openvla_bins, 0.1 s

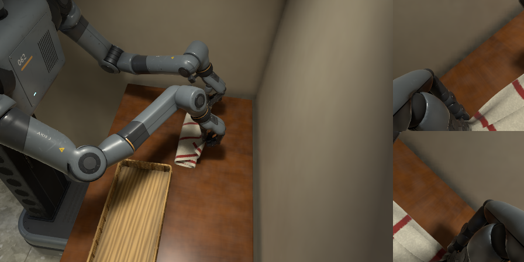R 42 25 1093, -23 62 75, 97 14 18, 0, tips 16 36 124, 24 49 124, 6 48 125, -13 47 121. L 54 -114 1211, -23 60 76, -97 -24 -10, 0, tips 16 -37 125, 24 -50 125, 6 -48 125, -13 -48 121. Base. Camera 943, 8 -63 -77

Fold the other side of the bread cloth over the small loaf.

129 128 128 128 128 128 0 128 128 128 128 128 128 128 128 128 128 128 128 129 128 128 128 128 128 0 128 128 128 128 128 128 128 128 128 128 128 128 128 128 128
